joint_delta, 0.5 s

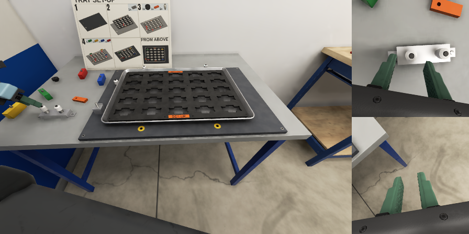R joints 25 73 25 125 -112 96 37, 436 -488 140, 48 -12 -87, -22 -98 1, 24. L joints 56 92 -31 77 -82 66 -16, 461 688 73, 39 0 -92, -1 -100 -1, 45. Torso joints 404. Base. Camera 192 17 433, 66 15 -73, 22 -98 0

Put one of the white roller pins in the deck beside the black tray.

R500499501500500500500500 L484475488491485468501500 B500500500
